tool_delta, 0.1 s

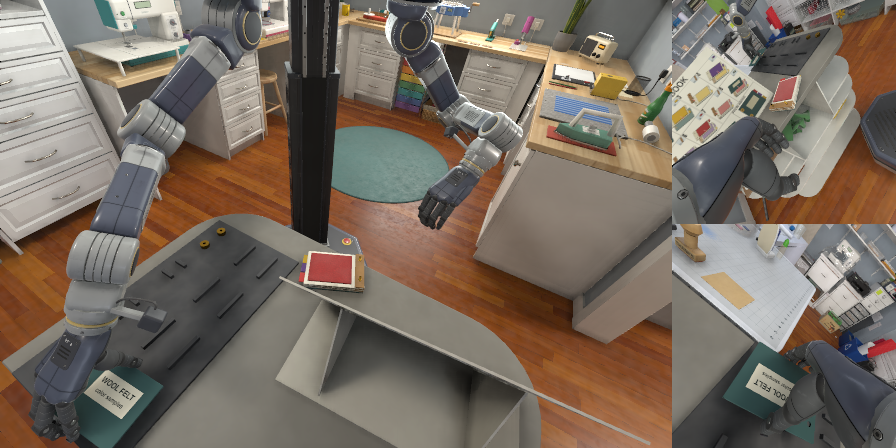R -326 548 160, 0 100 0, -42 0 -91, 96, tips 15 -9 124, 21 103 125, 4 103 125, -12 103 121, -28 97 106. L 281 493 570, 0 100 0, 83 0 56, 41, tips 15 -19 124, 21 -75 125, 4 -74 125, -12 -75 121, -28 -76 109. Base. Camera 597, 5 69 73, 100 -7 0

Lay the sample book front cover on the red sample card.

R502490499500500491486t500509503i500495501m500498500r500499500 L500500500500500500499t500500500i500500500m500500500l500500501 B500500500
